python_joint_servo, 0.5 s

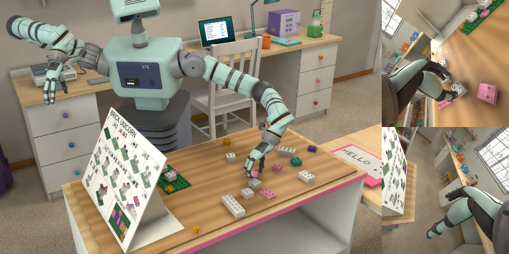R joints 135 74 -96 116 -118 86 -132, 516 -151 333, 3 0 -100, 100 0 3, 81, tips 13 -10 103, 18 89 104, 3 89 105. L joints 14 71 8 80 122 -81 -27, 485 515 66, 3 -3 -100, -79 62 -4, 41, tips 12 -13 104, 21 -66 105, 5 -66 105. Torso joints 174. Base. Camera 1596 545 797, -87 -20 -45, -20 98 -4
right.servo_j([2.355, 1.286, -1.669, 2.031, -2.068, 1.494, -2.297])
right.gripper.move(0.081)
right.move_thumb(0.013, -0.010, 0.103)
right.move_index(0.018, 0.089, 0.104)
right.move_middle(0.003, 0.089, 0.105)
left.servo_j([0.243, 1.238, 0.146, 1.402, 2.124, -1.419, -0.470])
left.gripper.move(0.041)
left.move_thumb(0.012, -0.013, 0.104)
left.move_index(0.021, -0.066, 0.105)
left.move_middle(0.005, -0.066, 0.105)
torso.move(0.174)
base.move(0.000, 0.000, 0.000)

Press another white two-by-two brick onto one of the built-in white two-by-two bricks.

right.servo_j([2.355, 1.285, -1.669, 2.030, -2.067, 1.494, -2.297])
left.servo_j([0.250, 1.224, 0.131, 1.389, 2.104, -1.414, -0.482])
left.move_thumb(0.013, -0.013, 0.104)
base.move(0.000, 0.000, -0.001)
